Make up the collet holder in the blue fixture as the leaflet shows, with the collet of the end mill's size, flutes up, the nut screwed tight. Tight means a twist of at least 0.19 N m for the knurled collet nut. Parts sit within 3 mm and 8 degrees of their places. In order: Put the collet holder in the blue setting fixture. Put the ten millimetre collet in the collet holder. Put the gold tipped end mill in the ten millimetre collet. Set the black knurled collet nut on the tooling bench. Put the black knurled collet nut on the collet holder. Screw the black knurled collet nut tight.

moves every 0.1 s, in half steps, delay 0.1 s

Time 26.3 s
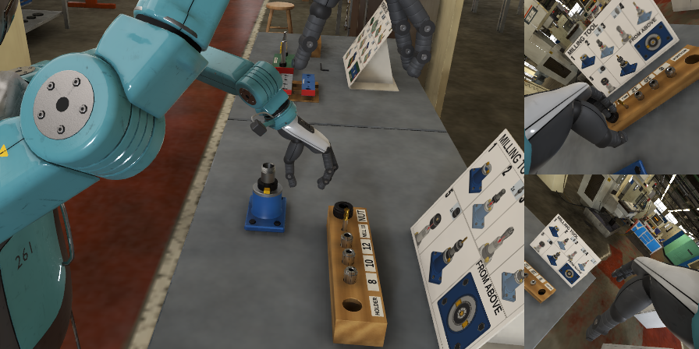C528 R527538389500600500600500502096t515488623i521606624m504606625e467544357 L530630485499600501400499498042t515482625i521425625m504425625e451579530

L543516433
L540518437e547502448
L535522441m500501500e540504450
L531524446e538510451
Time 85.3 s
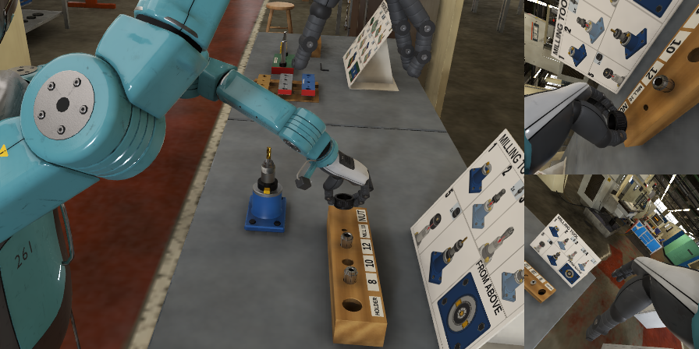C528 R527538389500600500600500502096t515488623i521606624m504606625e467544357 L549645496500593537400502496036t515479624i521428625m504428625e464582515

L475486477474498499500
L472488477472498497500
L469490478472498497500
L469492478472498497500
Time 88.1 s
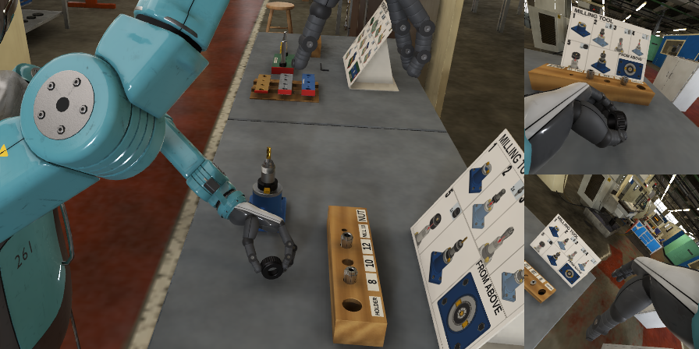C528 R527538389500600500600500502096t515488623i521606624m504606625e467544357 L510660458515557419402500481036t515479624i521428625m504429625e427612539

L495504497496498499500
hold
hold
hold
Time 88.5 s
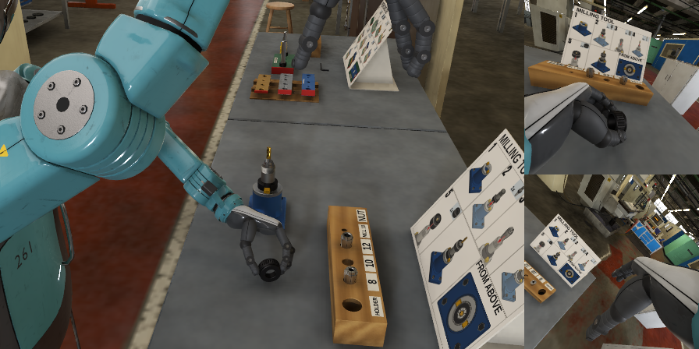C528 R527538389500600500600500502096t515488623i521606624m504606625e467544357 L509661457516555418402499481036t514480624i521429625m504429625e426614538

hold
hold
Lt503482496i499511497
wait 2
L500502500498500499500
L500506500
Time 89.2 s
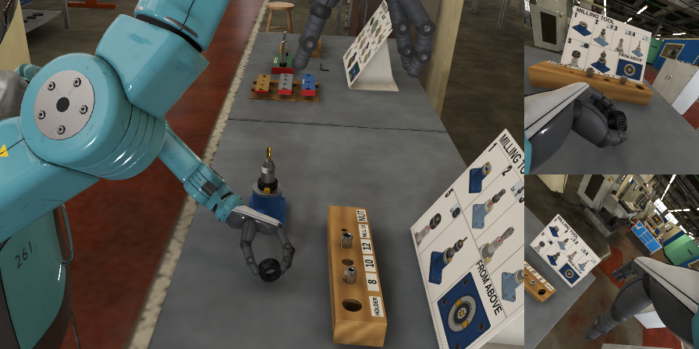C528 R527538389500600500600500502096t515488623i521606624m504606625e467544357 L509661457516555418402500481036t515480624i521428625m504429625e426614538

L500508500497500500500
L500508500
L498510499
L498510499
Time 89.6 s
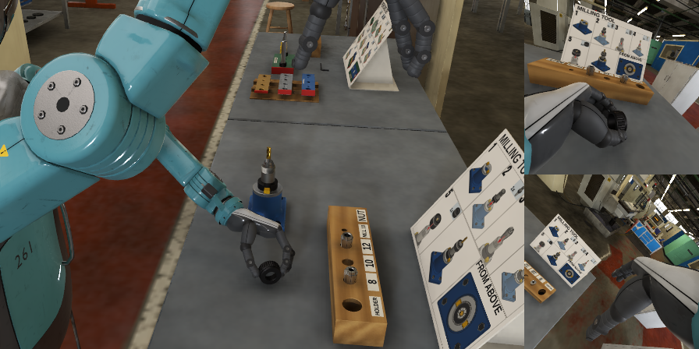C528 R527538389500600500600500502096t515488623i521606624m504606625e467544357 L509663457516554417402499481036t515480624i521428625m504429625e426615538

L500508500
L502506501
hold
L500502500
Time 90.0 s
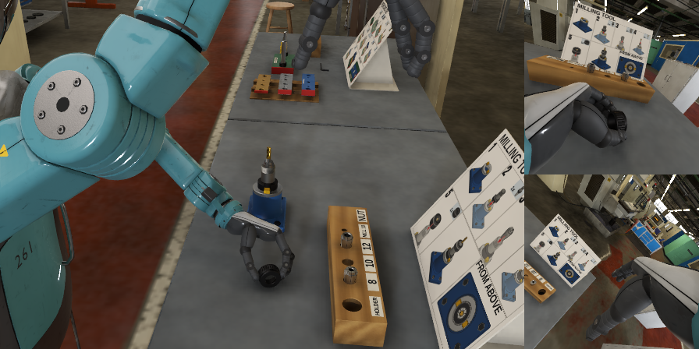C528 R527538389500600500600500502096t515488623i521606624m504606625e467544357 L509664457516554417402499481036t515480624i521428625m504429625e426616537

hold
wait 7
Lt500490498i500506499m500503499
Lt500499500i500501500m500501500
Lt500501500i500499500m500499500
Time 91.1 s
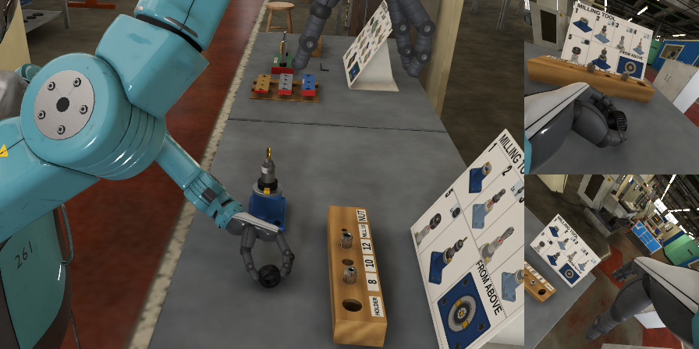C528 R527538389500600500600500502096t515488623i521606624m504606625e467544357 L509665457516554417402499481038t515481624i521428625m504428625e426617537

Lt500501500i500498500m500498500
Lt500501500i500498500m500498500
L500502500
Lt500503500i500497500m500497500
Li500498500
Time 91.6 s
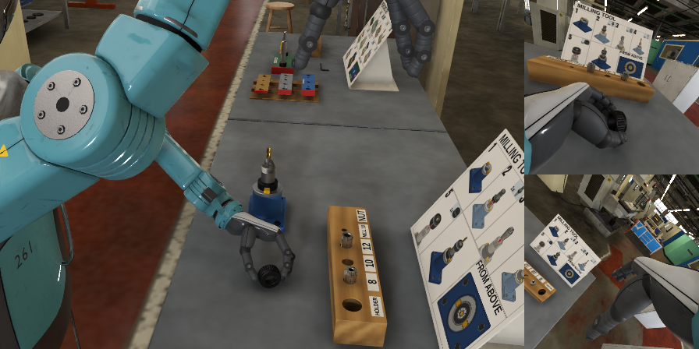C528 R527538389500600500600500502096t515488623i521606624m504606625e467544357 L509665457516554417402499481041t515482624i521426625m504426626e426617537

Lm500497500
Li500499500
Lt500503500i500495500m500495500
Lt500503500
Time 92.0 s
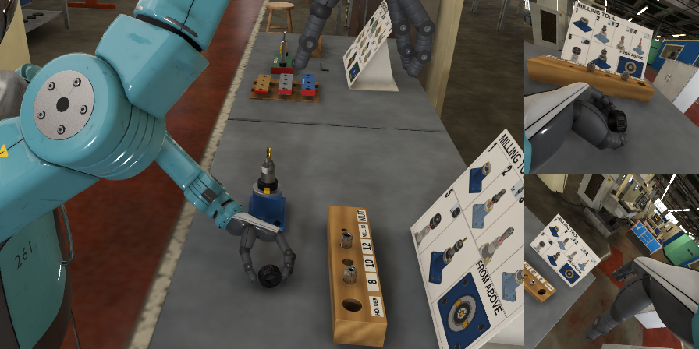C528 R527538389500600500600500502096t515488623i521606624m504606625e467544357 L509665457516554417402499481046t515485624i521424625m504423626e426617537

hold
hold
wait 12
L500500500503500500500t500504500i500496500m500496500
L500500500504500501500t500506500i500495500m500495500
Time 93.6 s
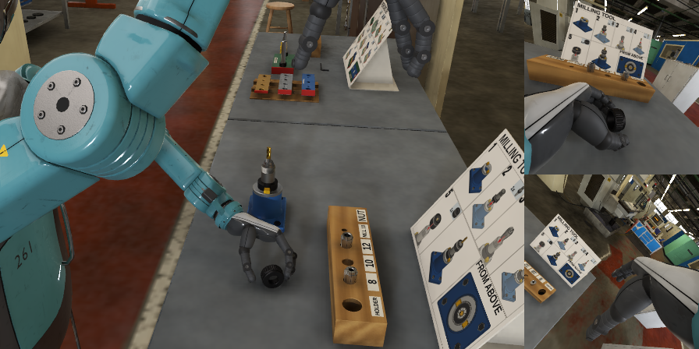C528 R527538389500600500600500502096t515488623i521606624m504606625e467544357 L509665457516554417402499481054t515487624i521419625m504419626e426617537

L500498500507500500500t500505500
L501498498510500503500e517478504
L501498498515500503500i500499500
L501496498519500504500
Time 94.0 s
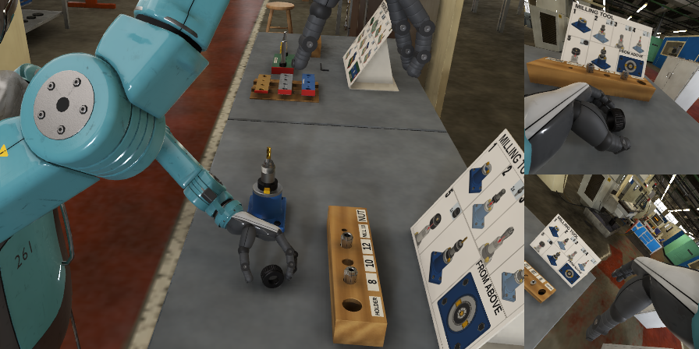C528 R527538389500600500600500502096t515488623i521606624m504606625e467544357 L509665457515559421402500480064t515493624i521414625m504414626e429613538

L500498497521502505500
L502496497524502505500
L503496495527500504500
L501496496528500505500
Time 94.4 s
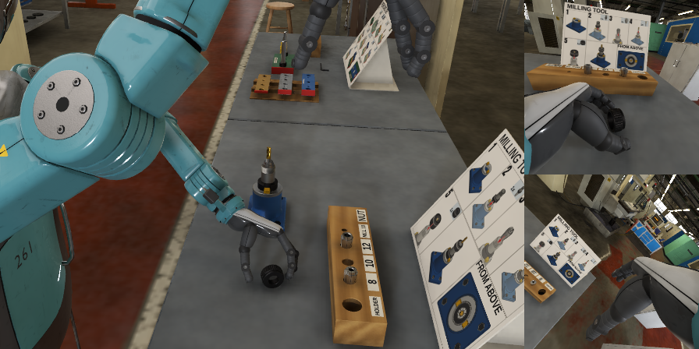C528 R527538389500600500600500502096t515488623i521606624m504606625e467544357 L510665457513570430402500481064t515493624i521414625m504414626e432609537

L499498494530500507500
L502496494533500506500
L502496494534500507500
L502496494534502507500
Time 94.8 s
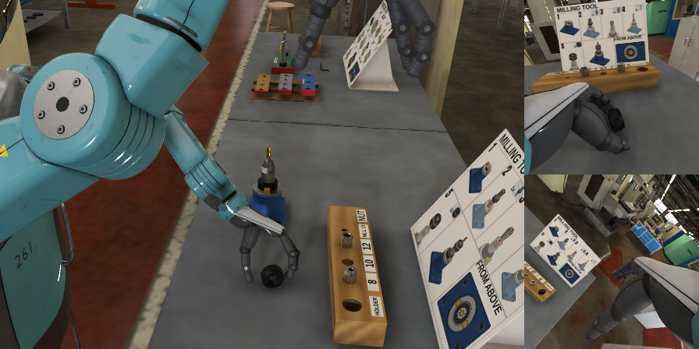C528 R527538389500600500600500502096t515488623i521606624m504606625e467544357 L510665457511584447402500481064t515493624i521414625m504414626e438607535

L502498494536502508500
L502498494537500507500e548490468
L502498494537500507500
L503498492537500507500
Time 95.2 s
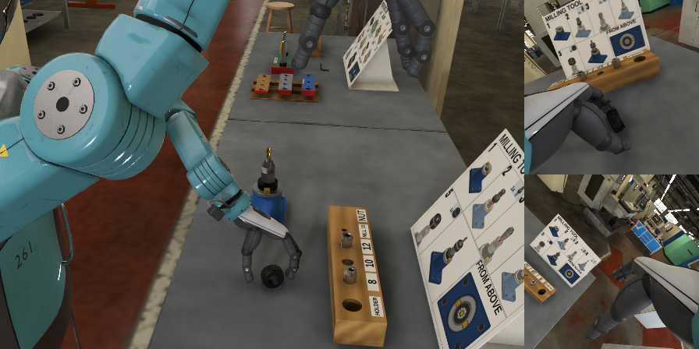C528 R527538389500600500600500502096t515488623i521606624m504606625e467544357 L510664456505596473402500481064t515493624i521414625m504414626e449604528

L502500494536500508500
L503498492534500507500
L503498492534500507500e544488453
L501500491533500506500e542488451
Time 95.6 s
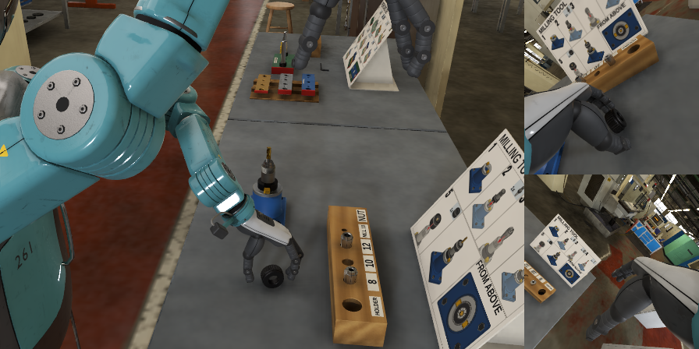C528 R527538389500600500600500502096t515488623i521606624m504606625e467544357 L510664456501600496402500481064t515493624i521414625m504414626e456604521

L502500494531502505500
L502500494531502505500
L502500494528500505500
L500500493525500506500
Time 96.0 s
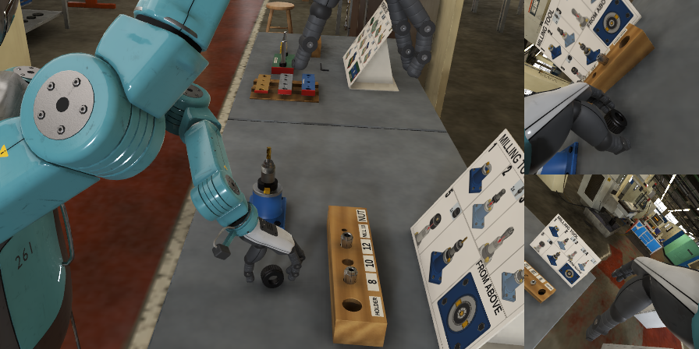C528 R527538389500600500600500502096t515488623i521606624m504606625e467544357 L510664456497598519402500482064t515493624i521414625m504414626e464602511

L499502494522500504500
L501502496519500504500
L501500498517500504500
L501500498513500502500
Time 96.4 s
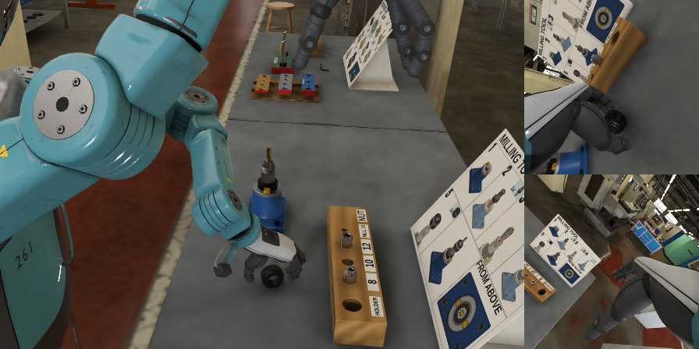C528 R527538389500600500600500502096t515488623i521606624m504606625e467544357 L510664455493593536402500482064t515493624i521414625m504414626e469602501

L501500498509500501500
L501500498506500502500
L501500498503500500500
hold
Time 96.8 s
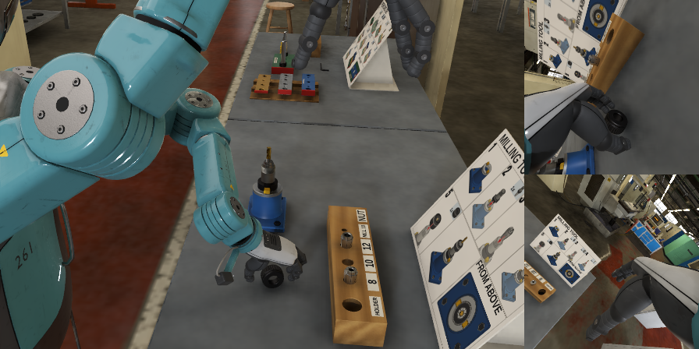C528 R527538389500600500600500502096t515488623i521606624m504606625e467544357 L510664455492590542402500482064t515493624i521414625m504414626e470602499

hold
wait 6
L500502503502500501500t500499500
L500502503506500502500i500501500
L500502500509500501500t500496500i500504500m500502500
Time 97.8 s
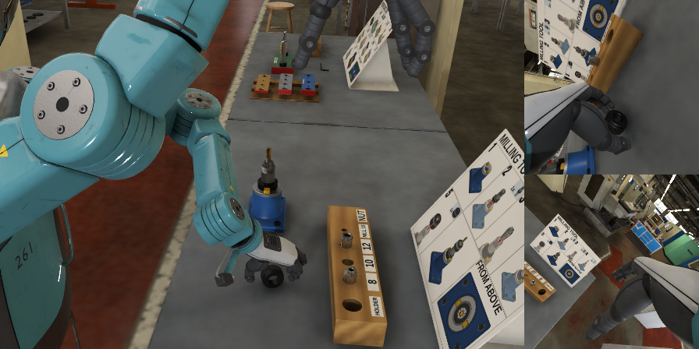C528 R527538389500600500600500502096t515488623i521606624m504606625e467544357 L510664456492590543402500482064t515493624i521414625m504414626e470602498

L501500498513500502500t500498500i500502500m500501500
L501500498518500503500t500496500i500503500m500502500
L500502497519500504500t500499500i500501500e513494465
L501502496521498505500t500501500i500499500
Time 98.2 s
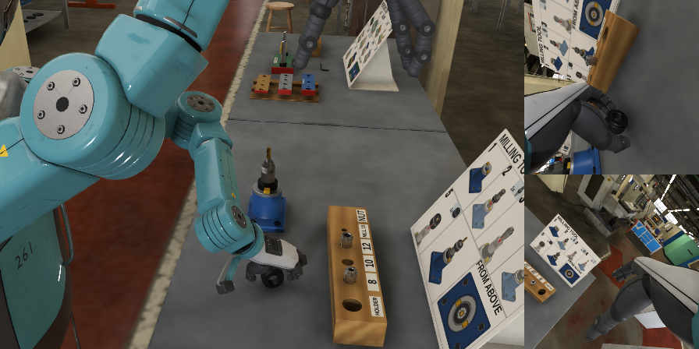C528 R527538389500600500600500502096t515488623i521606624m504606625e467544357 L510664456490585552402500482058t515490624i521417625m504415626e472601493

L502504497522498504500t500501500i500499500
L501504498522500504500
L501504498524500505500i500501500
L502504497521500505500t500496500i500503500m500502500
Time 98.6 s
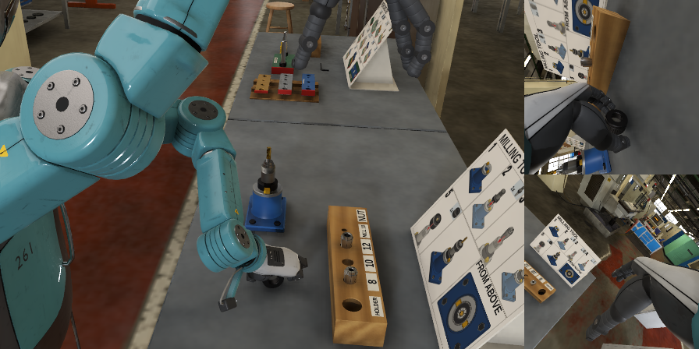C528 R527538389500600500600500502096t515488623i521606624m504606625e467544357 L511664456488575565402500481059t515490624i521416625m504416626e474602485

L502504497519498504500t500498500i500502500
L501502498518498503500t500496500i500502500
L500502500516500502500t500501500
L500502500512500501500t500500499m500501500
